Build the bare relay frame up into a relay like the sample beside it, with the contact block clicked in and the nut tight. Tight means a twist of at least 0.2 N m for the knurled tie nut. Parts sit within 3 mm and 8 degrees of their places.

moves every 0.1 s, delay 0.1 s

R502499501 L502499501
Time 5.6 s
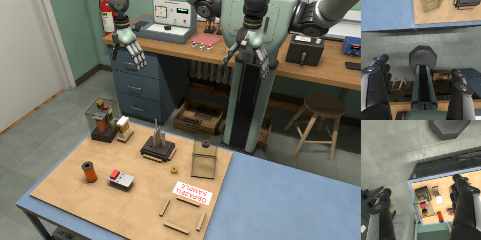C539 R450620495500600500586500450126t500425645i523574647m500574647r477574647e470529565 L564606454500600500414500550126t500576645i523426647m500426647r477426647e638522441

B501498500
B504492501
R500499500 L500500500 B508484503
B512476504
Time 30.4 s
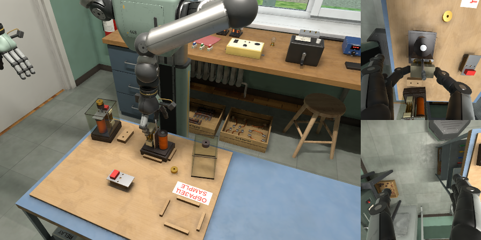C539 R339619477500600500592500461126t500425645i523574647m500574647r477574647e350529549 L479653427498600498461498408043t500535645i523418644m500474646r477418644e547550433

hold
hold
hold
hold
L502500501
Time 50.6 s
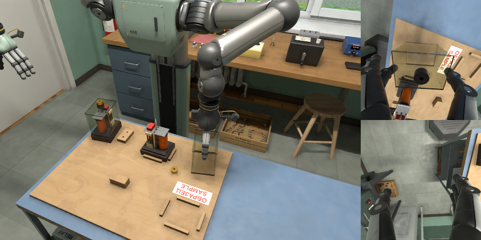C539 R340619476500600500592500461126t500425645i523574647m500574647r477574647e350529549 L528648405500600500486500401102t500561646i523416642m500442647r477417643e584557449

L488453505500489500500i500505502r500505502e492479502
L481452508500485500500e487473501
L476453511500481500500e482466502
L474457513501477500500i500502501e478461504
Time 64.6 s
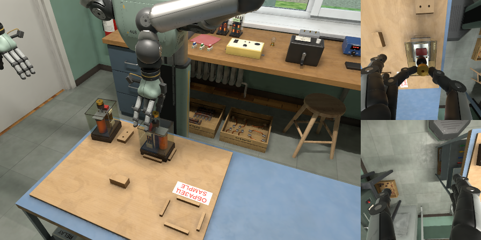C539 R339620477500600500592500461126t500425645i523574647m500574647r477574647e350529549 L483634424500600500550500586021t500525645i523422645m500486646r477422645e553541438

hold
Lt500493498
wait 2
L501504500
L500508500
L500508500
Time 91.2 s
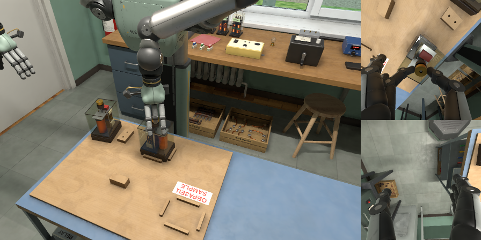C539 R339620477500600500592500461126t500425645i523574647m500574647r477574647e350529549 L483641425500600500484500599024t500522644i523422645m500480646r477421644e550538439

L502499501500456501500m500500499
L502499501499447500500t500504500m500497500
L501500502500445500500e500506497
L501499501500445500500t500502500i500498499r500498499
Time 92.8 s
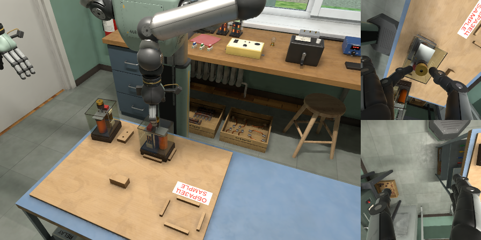C539 R339620477500600500592500461126t500425645i523574647m500574647r477574647e350529549 L483641425500600500518500402033t500526644i523399631m500475646r477397629e553546436

L501500500500446500500i500497497e497494502
L500499500500446500500
L500499501500446500500e499503498
L500499501500444501500
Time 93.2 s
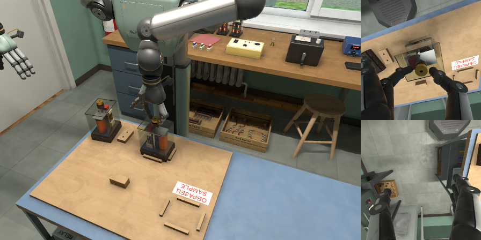C539 R339620477500600500592500461126t500425645i523574647m500574647r477574647e350529549 L483641425500600500584500446034t500527644i523399631m500475646r477397629e552546436

L501499500500448500500e499500499
L502500500500469500500
L501499501
L501499501500498500500
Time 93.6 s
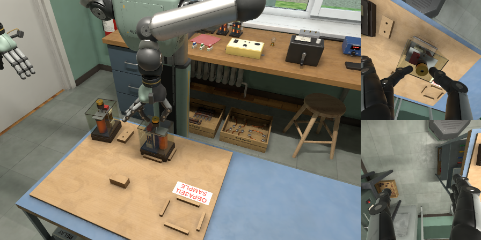C539 R339620476500600500592500461126t500425645i523574647m500574647r477574647e350529549 L483641425500600500600500503034t500527644i523399631m500475646r477397629e553546436

L501499501
hold
Li500498498m500501500
Lt500496500m500505500
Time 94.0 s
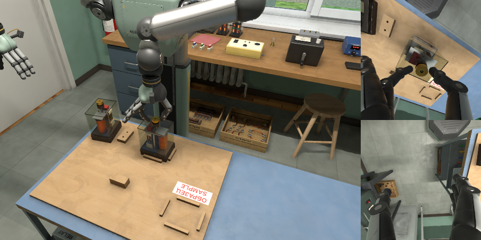C539 R339620477500600500592500461126t500425645i523574647m500574647r477574647e350529549 L483641425500600500600500504034t500527644i523399631m500475646r477397629e553546436

L501499501500499500500t500492500m500508500
Lt500490500m500510500
Lt500497500m500504500
L500499500500501500500t500496498i500499499m500508496r500502502
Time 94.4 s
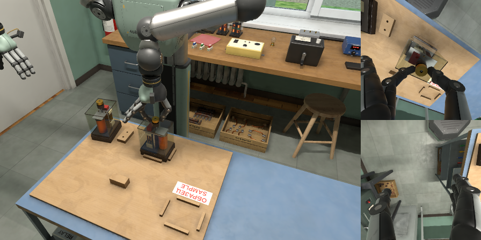C539 R340619477500600500592500461126t500425645i523574647m500574647r477574647e350529549 L483640425500600500600500505024t500522645i523400631m500481647r477397629e553546436

L500500500500505500500t500488494i500501501m500520490r500505504
L500500501500524500500t500479491i500504504m500530484r500506505e498496501
L501499501499544500500i500506505m500528486r500506505
L501499501499554500500t500479491i500507505m500529486r500506505e498492503
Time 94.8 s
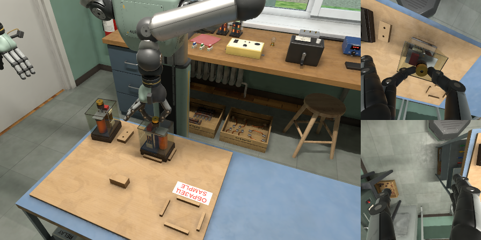C539 R339620476500600500592500461126t500425645i523574647m500574647r477574647e350529549 L483641425500600500595499470020t500521644i523404635m500484645r477403633e552545436

L501499501500555500500i500506504r500507505
L501499501500555500500i500505503r500507504
L501499501500555500500i500506504r500507504e497494502
L501499501500555500500t500480492i500506504r500507504
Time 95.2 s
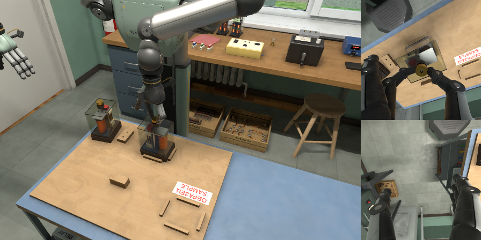C539 R340619476500600500592500461126t500425645i523574647m500574647r477574647e350529549 L483641425500600500542500409020t500521644i523411640m500483645r477411639e552542437

L501499501500555500500i500505503r500507504e496493503
L500499500500556500500i500502501r500507504
L500499500500555500500r500506503
L500499500500555500500i500501500m500530485r500505502e499502498
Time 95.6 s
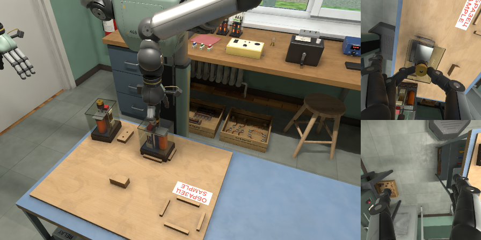C539 R340619477500600500592500461126t500425645i523574647m500574647r477574647e350529549 L484641425500600500461500408020t500520644i523416643m500483646r477419644e551540439

L500499500500553500500
L500499500500541500500i500502501
L500499501499527500500i500504502
L500499501499514501500
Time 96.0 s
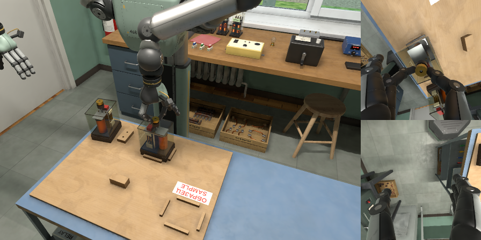C539 R340620476500600500592500461126t500425645i523574647m500574647r477574647e350529549 L484641425501600500415500448020t500520644i523418644m500483646r477423645e551540438

L500499501500506501500
hold
hold
hold
L500498501500515500500
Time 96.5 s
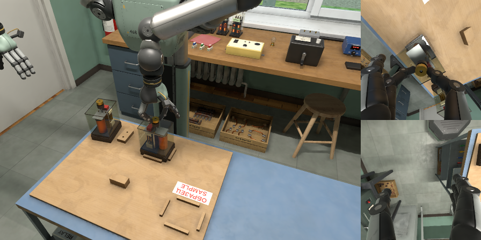C539 R340619476500600500592500461126t500425645i523574647m500574647r477574647e350529549 L484641425500600500412500453020t500520644i523421645m500483646r477423645e551540438

L500498501500532500500
L500498501500543500500e499503498
L500498501500547500500
L500499500500546501500
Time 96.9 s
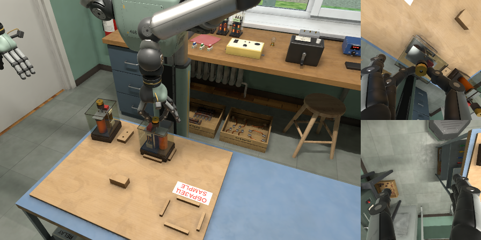C539 R340620476500600500592500461126t500425645i523574647m500574647r477574647e350529549 L484641425501600500400501500020t500520644i523421645m500483646r477423645e551540438

L500499501500543501500
L500499501499536500500
L500499501499530500500
L500499501500522500500
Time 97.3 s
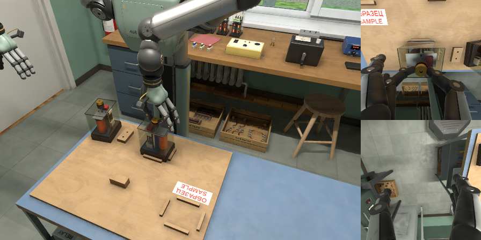C539 R340619477500600500592500461126t500425645i523574647m500574647r477574647e350529549 L484641424500600500417501556019t500520644i523421645m500483646r477423645e551539439

L501499501500515500500e502506497
L501499501500510500500
L501499501500506500500
L500499501500504500500
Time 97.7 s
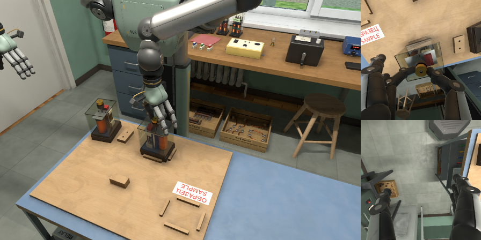C539 R339620476500600500592500461126t500425645i523574647m500574647r477574647e350529549 L484641424500600500431500572019t500520644i523421645m500483646r477423645e551540438

hold
hold
hold
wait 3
L501499502500507500500
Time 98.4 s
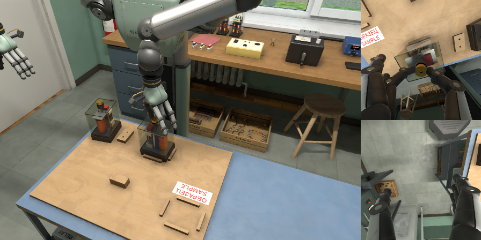C539 R340620476500600500592500461126t500425645i523574647m500574647r477574647e350529549 L483641424500600500432501573019t500520644i523421645m500483646r477423645e551540438

L501499502500513500500
L501499502500513500500
L500499502500509501500
L500499501500505501500
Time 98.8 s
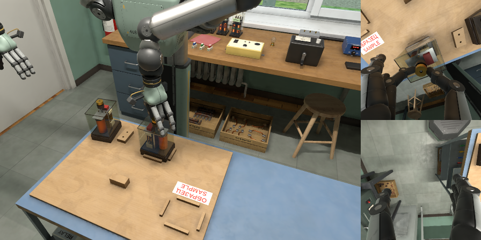C539 R339620476500600500592500461126t500425645i523574647m500574647r477574647e350529549 L484641424501600500443501582020t500520644i523421645m500483646r477423645e551540438

hold
hold
L500499502500501500500
hold
hold
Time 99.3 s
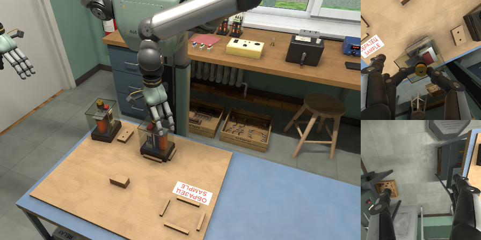C539 R340620476500600500592500461126t500425645i523574647m500574647r477574647e350529549 L484641424500600500445500584020t500520644i523421645m500483646r477423645e551540438

hold
Lt500490497m500516494
L500499501500500500500t500501500m500501500
Lm500499500
L501498501
L501493501t500501500
L501486502t500501500i500498499m500500499r500498499
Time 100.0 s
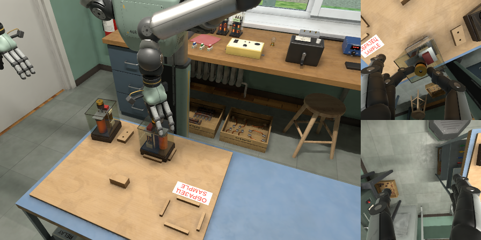C539 R339620477500600500592500461126t500425645i523574647m500574647r477574647e350529549 L483640425500600500445500584024t500522644i523421645m500480646r477423645e551539439

L503476503t500505500i500497499m500496499r500497499
L506466505t500509500i500487493m500490500r500488494
L511457508t500513501i500487492m500488501r500486492
L516454511t500512501i500490493m500489501r500486492e517481520
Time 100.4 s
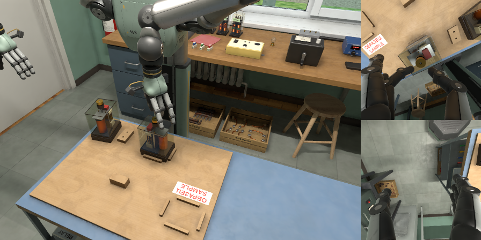C539 R339620477500600500592500461126t500425645i523574647m500574647r477574647e350529549 L485628426500600499446501584036t500527644i523412641m500474646r477415641e556534444

L519456513t500508501i500495496r500489492e517476527
L520462515t500504500i500488490m500496500r500491493e517479527
L516474513r500493494e514489518
L512483510
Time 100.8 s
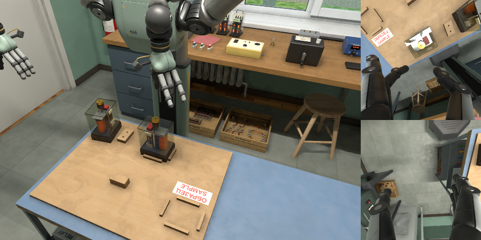C539 R340619477500600500592500461126t500425645i523574647m500574647r477574647e350529549 L493611431500600499445501584053t500537645i523404635m500465647r477401632e565526455

L507492505i500495495
Li500497498
hold
L501500501i500496497
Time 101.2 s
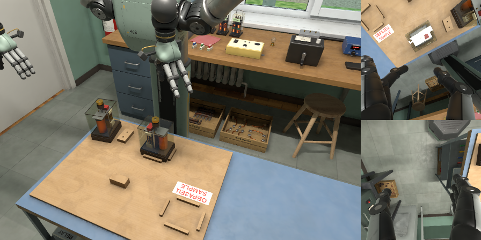C539 R339620476500600500592500461126t500425645i523574647m500574647r477574647e350529549 L495608433500600499446500584054t500537645i523400632m500465647r477398629e566526456

hold
Li500499499
hold
hold
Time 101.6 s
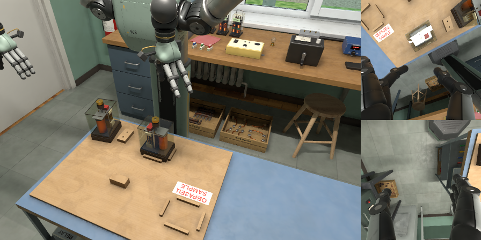C539 R340619477500600500592500461126t500425645i523574647m500574647r477574647e350529549 L495608433500600500445500584054t500537645i523399630m500465647r477398629e566526456

Li500498498
hold
hold
hold
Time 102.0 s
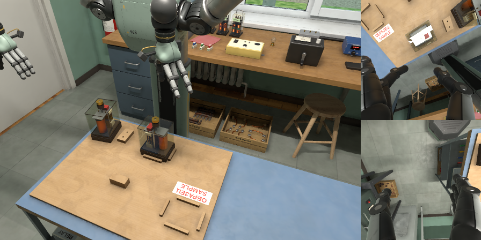C539 R339620476500600500592500461126t500425645i523574647m500574647r477574647e350529549 L495608433500600500445500584054t500537645i523399631m500465647r477398629e566526456

hold
hold
hold
hold
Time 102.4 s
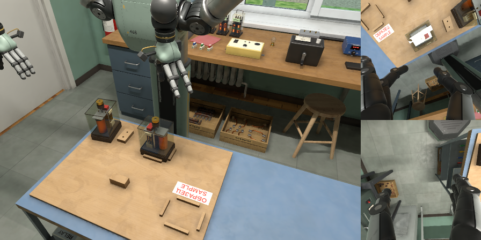C539 R339620477500600500592500461126t500425645i523574647m500574647r477574647e350529549 L495608433500600500445500584054t500537645i523399631m500465647r477398629e566526456

done
